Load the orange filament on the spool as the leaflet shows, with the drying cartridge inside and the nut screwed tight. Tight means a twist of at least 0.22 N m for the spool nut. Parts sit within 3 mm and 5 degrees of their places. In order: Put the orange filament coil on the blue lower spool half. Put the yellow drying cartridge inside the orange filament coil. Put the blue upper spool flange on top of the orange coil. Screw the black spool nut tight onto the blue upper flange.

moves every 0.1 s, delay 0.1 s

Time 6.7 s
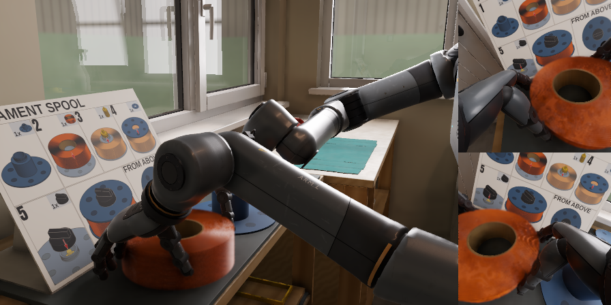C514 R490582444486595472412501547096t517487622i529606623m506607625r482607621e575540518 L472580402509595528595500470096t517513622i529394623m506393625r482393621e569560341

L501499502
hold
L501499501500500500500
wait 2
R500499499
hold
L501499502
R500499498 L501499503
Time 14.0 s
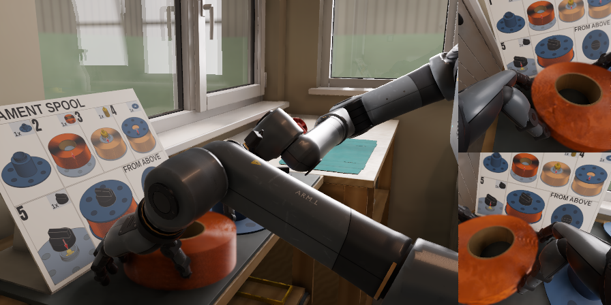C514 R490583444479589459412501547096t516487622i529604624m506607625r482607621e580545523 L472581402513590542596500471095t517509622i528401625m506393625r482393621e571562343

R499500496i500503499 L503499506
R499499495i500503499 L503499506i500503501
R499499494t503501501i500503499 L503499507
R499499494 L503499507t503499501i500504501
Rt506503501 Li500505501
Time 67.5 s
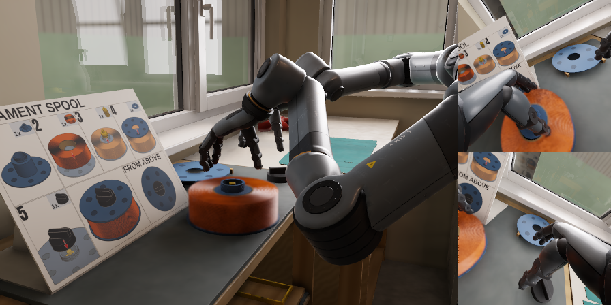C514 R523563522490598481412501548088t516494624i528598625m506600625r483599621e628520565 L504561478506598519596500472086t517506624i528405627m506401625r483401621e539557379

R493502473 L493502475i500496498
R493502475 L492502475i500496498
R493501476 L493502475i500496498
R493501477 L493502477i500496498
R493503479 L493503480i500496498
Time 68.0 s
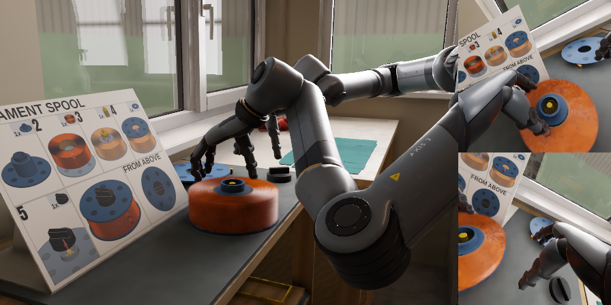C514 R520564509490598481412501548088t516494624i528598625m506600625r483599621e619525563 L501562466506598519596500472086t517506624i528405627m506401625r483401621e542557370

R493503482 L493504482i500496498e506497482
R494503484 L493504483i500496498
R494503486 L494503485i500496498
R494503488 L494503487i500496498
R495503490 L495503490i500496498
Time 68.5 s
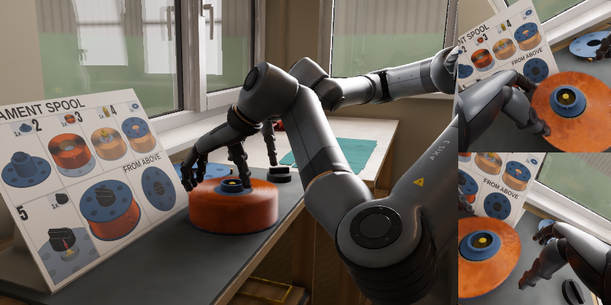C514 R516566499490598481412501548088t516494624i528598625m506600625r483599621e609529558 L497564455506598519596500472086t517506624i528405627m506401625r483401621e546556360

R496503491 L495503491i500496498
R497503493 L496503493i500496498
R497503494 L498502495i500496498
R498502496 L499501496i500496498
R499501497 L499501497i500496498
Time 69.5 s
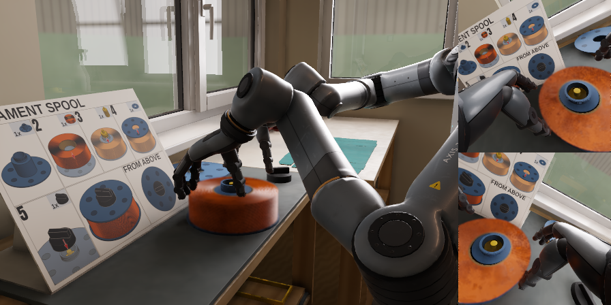C514 R514568494490598481412501548088t516494624i528598625m506600625r483599621e605531556 L495566450506598519596499472086t517506624i528405627m506401625r483401621e548556357

Li500496498
R500500500 Lt501491500i501493498m500508500r501507500
Lt501489500m500515500r501515501
Li501493498m500511502r501515501
Lm500515499r501515500
Lm500515498r501515499
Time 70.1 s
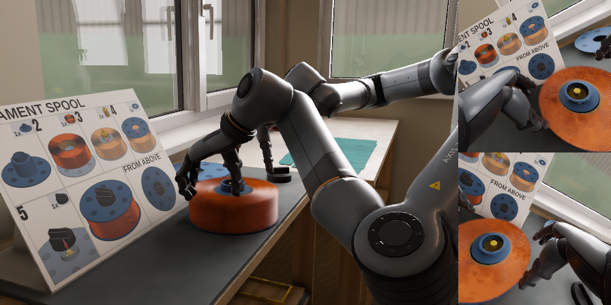C514 R514568494490598481412501548088t516494624i528598625m506600625r483599621e605531556 L495566451506598519596500472070t518495624i528401626m506416626r484417622e548556357

Lm500515497r501514498
Lm500514496r501514497
Lm500514495r501514496
Lm500513494r501513495
Lm500513493r501513494
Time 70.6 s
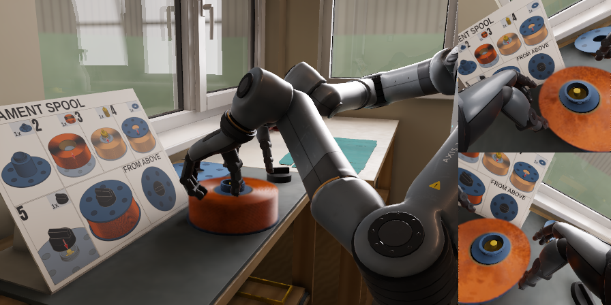C514 R514568494490598481412501548088t516494624i528598625m506600625r483599621e605531556 L495566451506598519596500472058t518495624i528400625m506440619r486440617e548556357

Lm500512493r501512494
Lm500511492r501512493
Lm500511491r501511492
Rt501505500i500499501m500493500r501493500 Lm500510491r501511492
Rt501508500m500485500r501485501 Lm500509490r501510491
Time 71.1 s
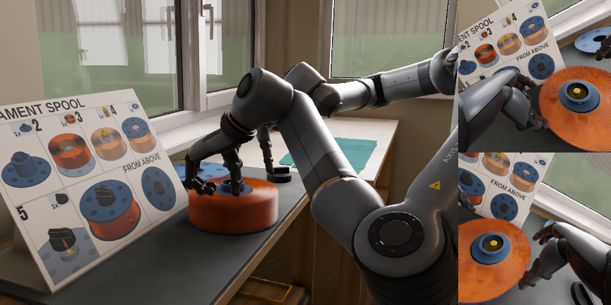C514 R514568494490598481412501548086t517495624i528599625m506598625r483598621e605531556 L495566451506598519596500472049t518495624i528400625m506458606r488459606e548556357

Rt502509499i500500501m500488501r501485501 Lm500508490r501509491
Rt501507499i500504499m500485498r501485500 Lm500508490r501508490
Rm500485498r501485499 Lm500507489r500508490
Ri500503499m500485497r501486498 Lm500504491r500506490
Rm500486496r501486497 Lm500502493r500504492
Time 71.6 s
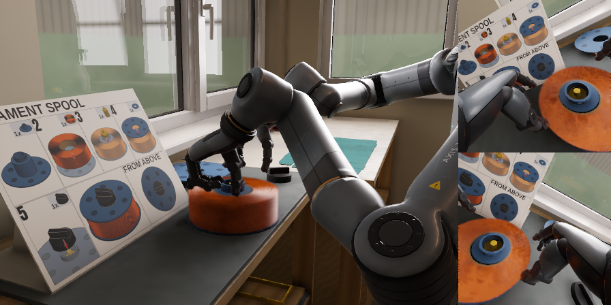C514 R514568494490598481412501548064t518506623i528599626m506574623r485573621e605531556 L495566451506598519596500472044t518495624i528400625m506470589r489472590e548556357

Rm500486495r501486496 Lm500500495r500501494
Rm500487494r501487495 Lm500499495r500500495
Rm500488493r501487494 Lm500499496r500499495
Rm500488493r501488494 Lm500498496r500499496
Rm500489492r501488493 Lm500498496r500499496
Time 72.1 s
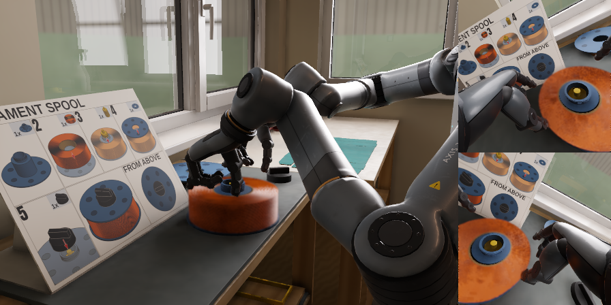C514 R514568494490598481412501548054t518506623i529601625m506553614r487552613e605531556 L495566451506598519596500472044t518495624i528399625m506469582r488473581e548556357

Rm500490491r501489492 Lm500498496r500499496
Rm500490491r501490492 Lm500498496r500499496
R501499502m500491490r501490491 L501498501m500498496r500499496
R502497504m500492490r501491491 L501497503m500498496r500498496
R503494508m500493490r501492490e506493505 L503495506m500498497r500498496
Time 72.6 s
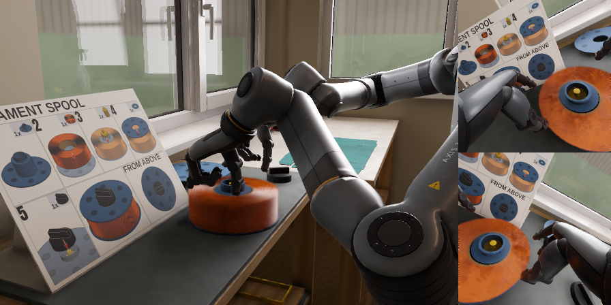C514 R514567495490598481412501548047t518506623i529601625m506538599r488535600e606531557 L495566451506598519596500472046t518495624i529399625m506465575r488471574e548556357

R505492511m500494489r500493490e510492507 L505493509r500498496
R507490517m500495490r500493490e515490509 L507490514r500498496
R509489521499500501500m500497492r500496491e521489511 L509489519501500500500r500498496
R511489527m500499494r500498493 L509489524r500498497
R512489533499500501500m500501495r500500495 L509489529
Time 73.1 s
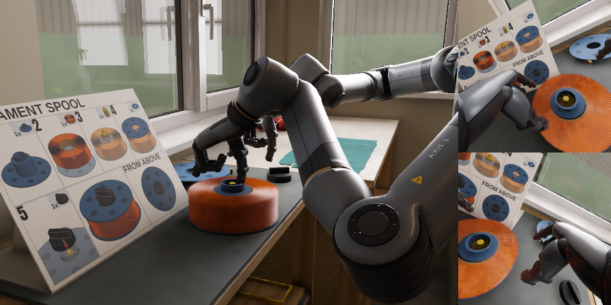C514 R518562505489597480412500548043t518506623i529601625m506531584r489527585e615526562 L499561459506598520596500472047t518495624i529399625m506464573r488467568e543556364

R514489539m500501496r500501495 L509490535501500500500
R515489543498500500500m500502496r500501496 L511492540
R514491546498500500500m500502496r500501496 L512493543
R512493549498500501500m500502496r500501496 L511494545501500500500
R508497550m500502496r500501496e533477502 L508496547
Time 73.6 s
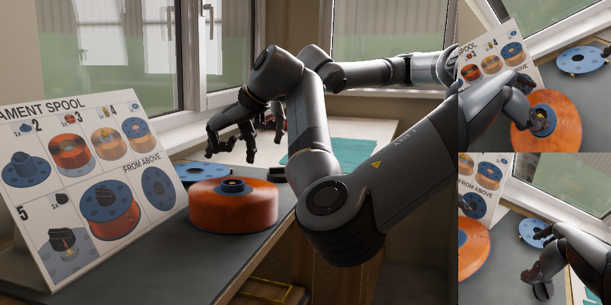C514 R525557528488597477412500548045t518506623i529601625m506534577r488528578e636515566 L504556481506598521596500472047t518495624i529399625m506464573r488467567e536555384

R504500549499500501500m500502496r500502496e524480499 L504498548502500499500e492491539
R499502547m500502497r500502496 L500499546
R495503545498500501500r500502496 L496501543502500500500
R491505542r500502496 L491505539
R487507539498501501500r500502496 L486508535502500500500
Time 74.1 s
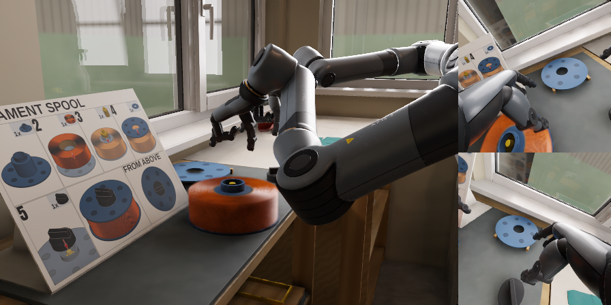C514 R524558553487596474412501548046t518506623i529601625m506536573r488531571e643510566 L503557505507597523596499472047t518495624i529399625m506464573r488467567e533549404

R483510534r500502497 L481511530
R480511530499500501500 L477513526502500500500
R475513525499500501500 L473513522502500500500
R472514520499500501500 L471513518502500500500
R471514514499500501500 L469513514502500500500
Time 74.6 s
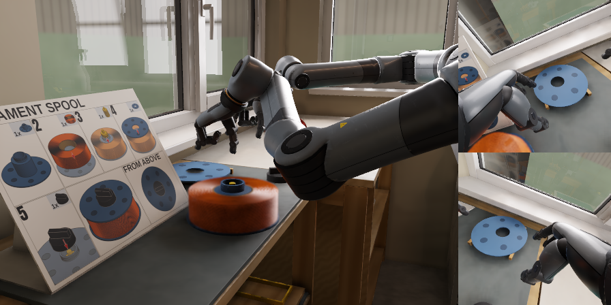C514 R512565568486595471412501548046t518506623i529601625m506536573r488533568e632518566 L491563519508597524596499472047t518495624i529399625m506464573r488467567e534545416

R471514509499501502500 L469512510502500500500
R473514505499501502500 L471512506502500500500e499492507
R476513504499500501500 L474513503e499493505
R478512503499500501500 L477512501502500500500
R481511502 L480512500
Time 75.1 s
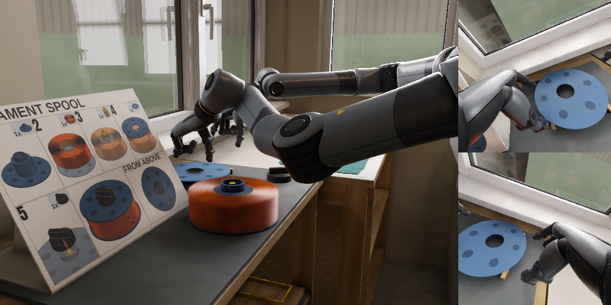C514 R498572571484594468412501548046t518506623i529601625m506536573r488533568e618525562 L477570523509596526596499472047t518495624i529399625m506464573r488467567e534541421

R485511501499501501500 L483511499
R487509501e486502495 L487511499501499501500
R490509501500500501500 L491510498
R493508500500500501500 L493509497501500500500
R496507498 L495507498
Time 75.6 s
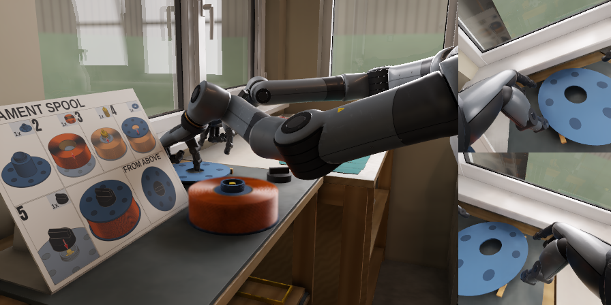C514 R492577572483593467412501548046t518506623i529601625m506536573r488533568e611527560 L471575522508596528596500472047t518495624i529399625m506464573r488467567e535540423

R498505498 L497506498501500500500
R499503499
R499502499499500501500 L500502499
hold
R500500500500500500500
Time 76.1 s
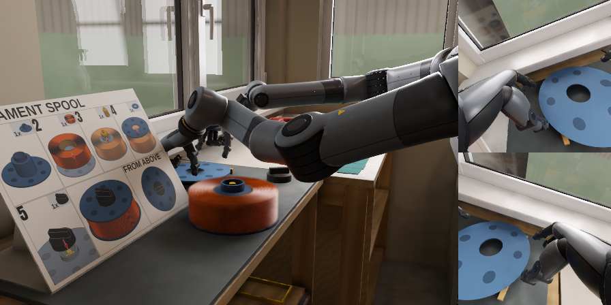C514 R491579571482592466412500548046t518506623i529601625m506536573r488533568e610529559 L469577522509595529596500472047t518495624i529399625m506464573r488467567e535541422

hold
hold
R500501500 L500501499
R500503500 L500503499
R500507500 L500506499
R501509500 L500508500
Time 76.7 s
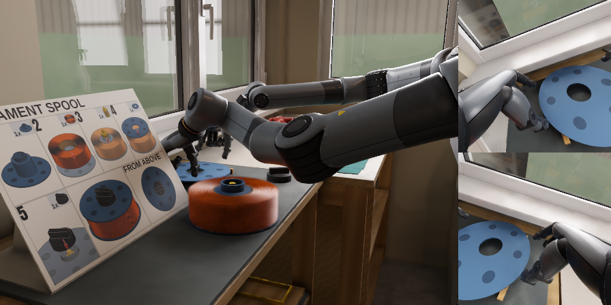C514 R491580571482593467412500548046t518506623i529601625m506536573r488533568e610529559 L469579521509595529596500472047t518495624i529399625m506464573r488467567e535542422

R501510499 L499509500
R501510499 L499509500
R500509499 L499509499
R500508499 L500508499
R500507499 L500506500
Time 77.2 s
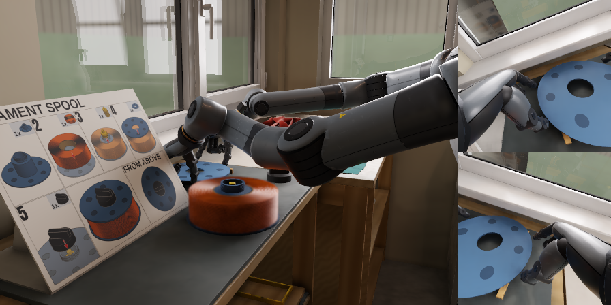C514 R491585571482593467412500548046t518506623i529601625m506536573r488533568e610531558 L469583521509595529596500472047t518495624i529399625m506464573r488467567e536543423

R500506500500499500500 L499505501
R500504500 L500504501
R500502500 L501503500
R500501499 L501502500
R500500498 L501500500
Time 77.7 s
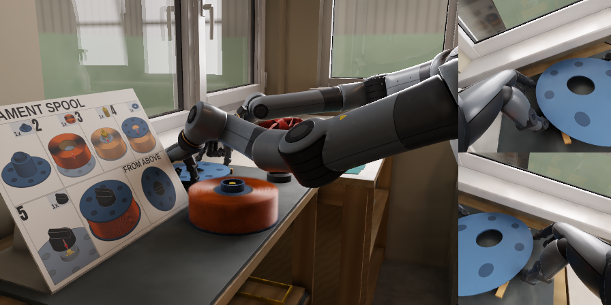C514 R491588571482593466412500547046t518506623i529601625m506536573r488533568e609532558 L469586522509595529596500472047t518495624i529399625m506464573r488467567e537544423

R500500497 L502499502
R500500498 L502499502
R499500498 L502499503
R499500497t500500501 L502499503
R499500496 Li500498499
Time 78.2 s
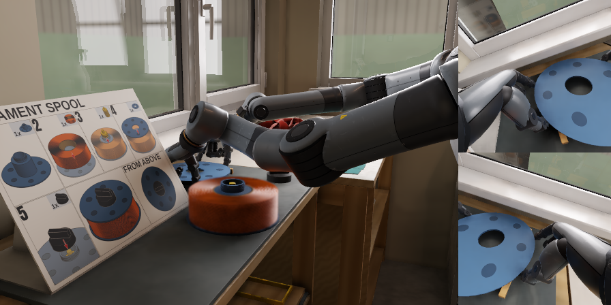C514 R491588570482593466412500547046t518506623i529601625m506536573r488533568e609533558 L470585523509595529596500472047t518495624i529399625m506464573r488467567e537544424

R499500497i500504499 L502500502t501499500i501495498
R499500497i501507498 Li501493498
R499500497 L501500503t501497501
Ri500505498 L501499502i501493498
Rt501501499 Lt502497500i500501500
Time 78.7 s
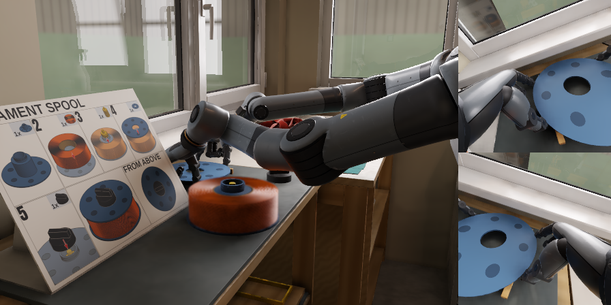C514 R490587569483593467412501548050t517506624i529608623m506536573r488533568e609533558 L470585524509595529596500472049t517494624i529392623m506464573r488467567e537543425

Rt501503499i500501500 Lt502497500i500504502
Rt502505499 Lt502498499i499506502
hold
R500499498500500500500t501502500i500499500 L500501500i499508502
Rt500497500 L501501500500500499500t501499500i499509503
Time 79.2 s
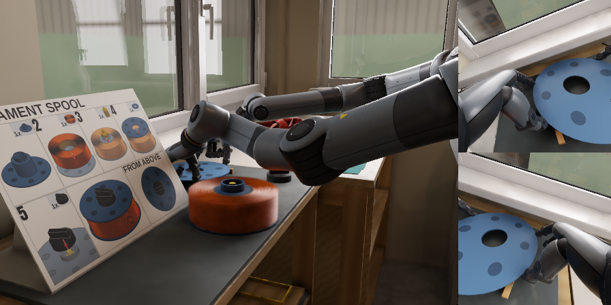C514 R490588569483593466412501548048t518509623i530611622m506536573r488533568e609533558 L470585523508595529596500472047t518494623i529396624m506464573r488467567e537543425

R500500499499500499500t500493500 L501501501i499510503
R499501499499500498500t500491500 L501501502499500498500t501499501
R498500499499500498500t500493501 Li499506502
R499499499499500498500 L501501501499500498500
L501502501
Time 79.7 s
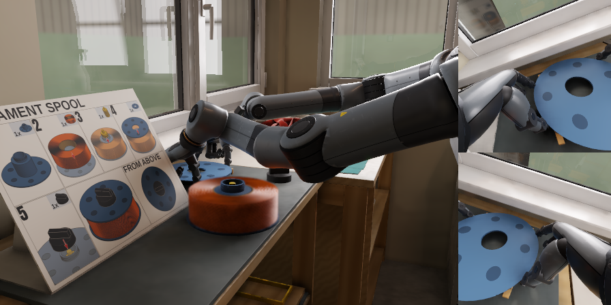C514 R490588569485593465412504548058t516498624i529610622m506536573r488533568e608532557 L470586524511595528596497473046t517496624i528404626m506464573r488467567e538542426

R499498499500500499500t503513500
hold
hold
Rt504503500 Li501493498
Rt504500500 Lt501498499
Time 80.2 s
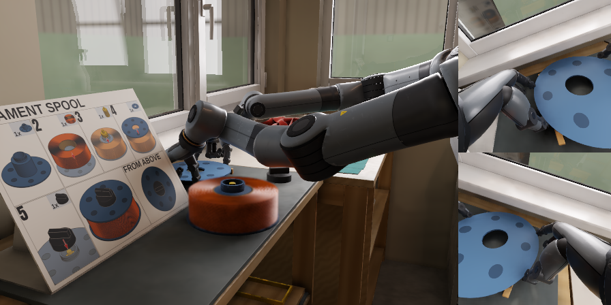C514 R491588569486593465412505547051t516506623i530611621m506536573r488533568e607532557 L470586524511595528596497473044t518495624i528403626m506464573r488467567e538542426

Lt501498499i501493498
Lt501498499i501493498
R498498499 L501498501t501500500i501493498
R499497499 L501496501t500502500i501494497
R499496499 L500495500
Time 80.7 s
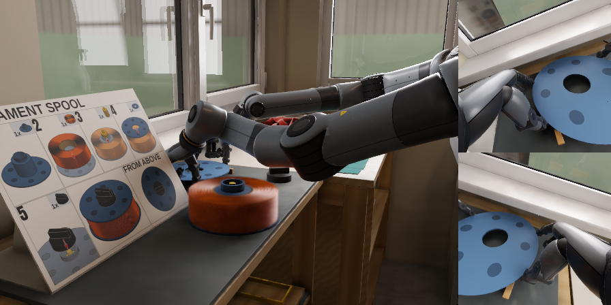C514 R490587569486593465412505548052t518505623i530611621m506536573r488533568e607532557 L470586524511595527596496473047t518492623i529393623m506464573r488467567e538542426

R500495499 L501495500t500503501i499508503
R500495500i500499500 L501495500i499506503
R500496500 L500495500t501501502i499506503
R500497500i500501499 Lt501498502i499508503
Lt501495501i499511503
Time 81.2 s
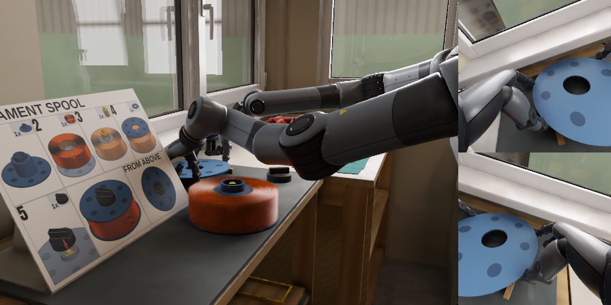C514 R490586569487593465412505547051t518505623i530610621m506536573r488533568e607531557 L470584524511595528596496473051t517497624i529395624m506464573r488467567e537542426

Lt502492500i499511503
L501499501i499506501
Li500496499
hold
hold
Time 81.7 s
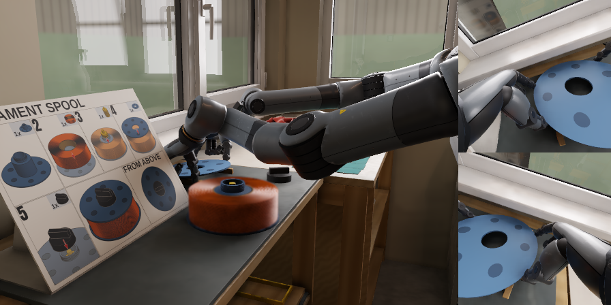C514 R490585569486593465412505547052t517505623i530611620m506536573r488533568e607531557 L470584524511595527596497473044t518492625i529399625m506464573r488467567e537541426

L501501500i500497499
R500502500 L500502500i500497499
R501503501 L500503499i501495498
R501503502i500500499 L500503498i501494497
R502503502 L500502497i500498499
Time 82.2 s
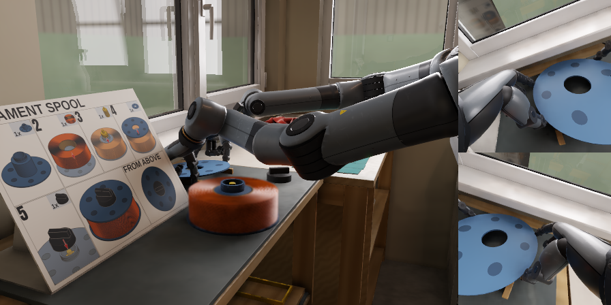C514 R490586569486593465412505547051t519506623i530611620m506536573r488533568e607532557 L470585523511595527596496472044t518490625i529395624m506464573r488467567e537542426

R502503503 L499502497t501498500i500501501
R503502504 L498502497t501497500i500502501
R503500505 L498501497t501496499
R502500505 L499501497
R502500504 L500500497
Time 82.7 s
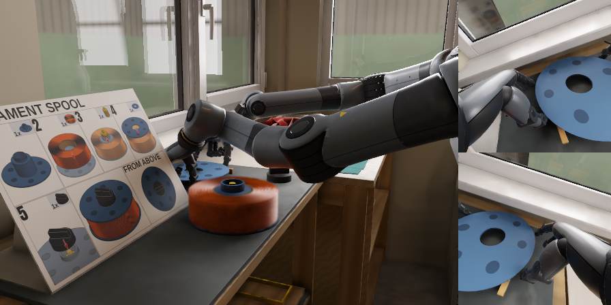C514 R492587571486593465412505548051t519506623i530611619m506536573r488533568e608532557 L469585522511595527596497472039t519486624i529397625m506464573r488467567e537543425

R501499502 L499500498
R501496501 L499497499
R501493500 L500493500
R501488500 L500487500
R500484500 L500484499
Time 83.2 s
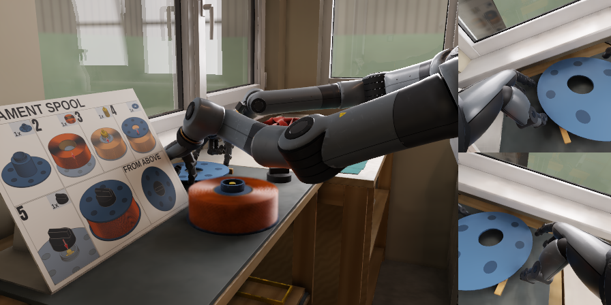C514 R492584572486593465412505548051t519506623i530611619m506536573r488533568e608531558 L469583522511595527596496472038t520485624i529397625m506464573r488467567e537542424

R499482500 L500483499e495493497
R499483500 L500484500e495492498
R499487500 L500487500
R499492500 L501491501
R500497500 L500495500
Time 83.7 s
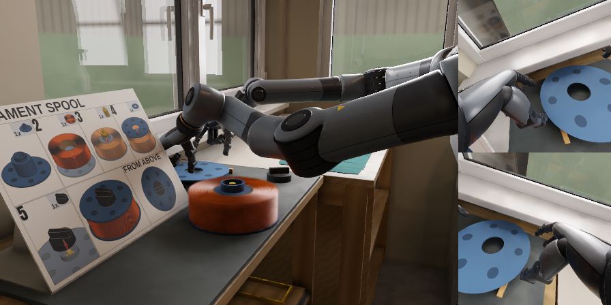C514 R492577572486593465412505548051t519506623i530611619m506536573r488533568e608528559 L469575521511595527596497472038t520485624i529397625m506464573r488467567e535539423

hold
hold
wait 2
Rt499496501i500499502m500502512r500501500
Rt499489500i500497503m500518537r500503500
Rt498484499i499492505m500544549r500505499
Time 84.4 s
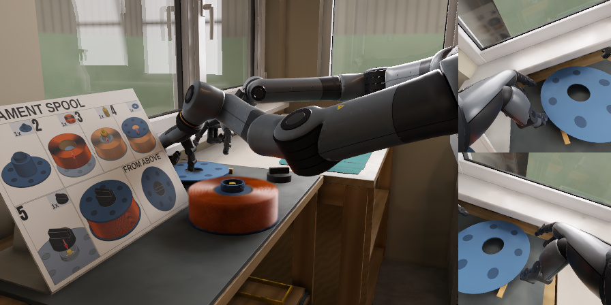C514 R492577572486593465412505548054t519503624i530612620m506537580r488533568e608528559 L469575521511595527596496472038t520485624i529397625m506464573r488467567e535539423

Rt498486498i499495503m500563537r499506499
Rm500554515
Rm500531501
hold
hold
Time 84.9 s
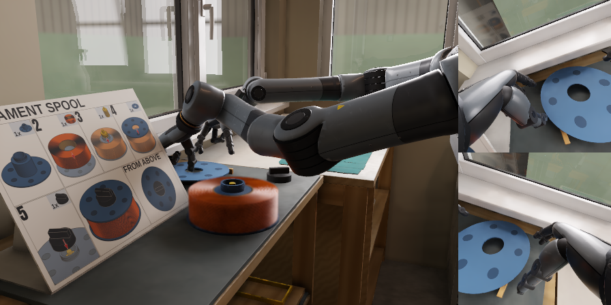C514 R492577572486593465412505548096t517488622i529605624m506605625r487540567e608528559 L469575521511595527596496472038t520485624i529397625m506464573r488467567e535539423

Rt500504502i500496501m500496500 L501499500t497511500i499513500m500481537r499483539
L501498500t497516500i499508500m500444551r496444554
Rt500505501 L502497500500501500500t498520500i500499500m500442543r495439546
Rt500505501m500499500 L503495500t499518498i501487498m500446515r495444516
Rt500512503i500499500m500496500r500501498 L505493500500501500500t500512497r498477501
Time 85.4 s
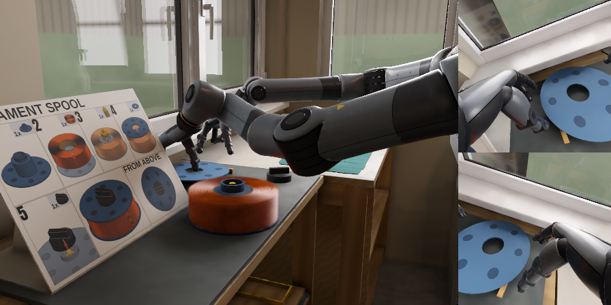C514 R492577572486593465412505548091t517492623i528597626m506602625r487540567e608528559 L470574522512596527596496472081t517504624i528401625m506412625r484414622e534539423

Rt500502501i501504499m500499500r500501500 L507491499500501500500t500506498r499487498
Rt500508502i500501500m500495500r500500498 L509491499500501500500m500496500r499493499
Rt500493498i501506498m500501500r500500501 L511491499500502500500i500499500
Rt500501500i500502499m500498500 L514489498500502500500
Rt500493499i500503499m500502500 L517487497500502500500
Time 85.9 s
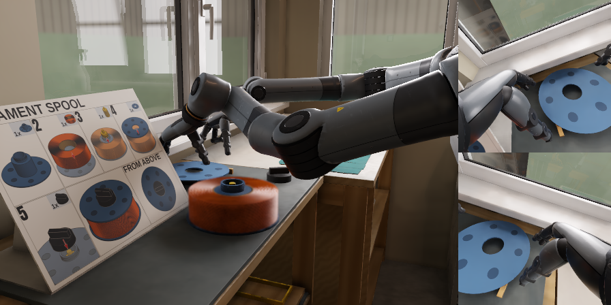C514 R492577572486593465412505548084t517498625i528597626m506599625r487540566e608528559 L474569521512595527595497469096t517513622i529393623m506393625r482393621e533540420

Ri501505498 L520486495500502500500
L521487494500503500500
L522487491500503500500
Ri500503498 L522487488500503500500
R500499499 L522487486500503500500e497505482
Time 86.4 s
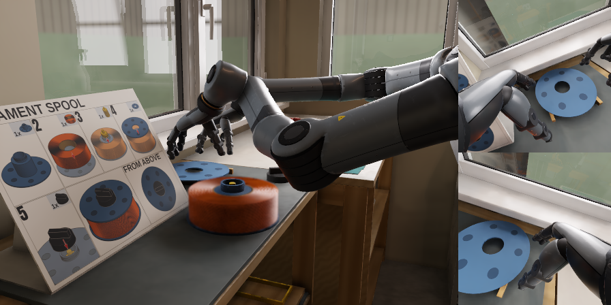C514 R492577572486593465412505548089t517493623i528597626m506600625r487541567e608528559 L484563518512595527594498466096t517513622i529394623m506393625r482393621e533543414

R500498498501499500500 L521486483500503500500
R500498497 L521486478500503499500
R501498496502499500500 L521487475500503499500
R501497495503498499500 L519489473500503500500
R500496493504497499500 L516491471499503500500
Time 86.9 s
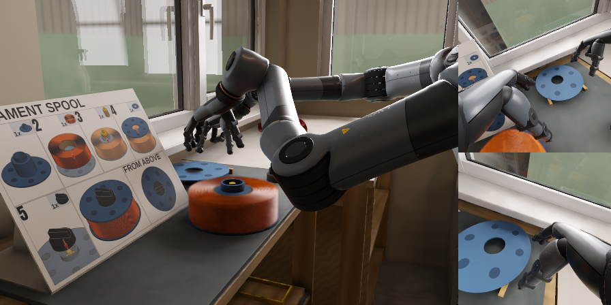C514 R492576571487593466412504547089t517493623i528596626m506600625r487541567e609527559 L496556508513595527592498461096t517513622i529394623m506393625r482393621e532547404

R500496491504497499500 L512493468499503499500
R500497488504497499500 L509494465500503499500
R501497486505496500500e503494503 L506495462500503500500
R501497483506496500500e503495502 L503497460500504500500e504503464
R501497481505496499500 L500499458
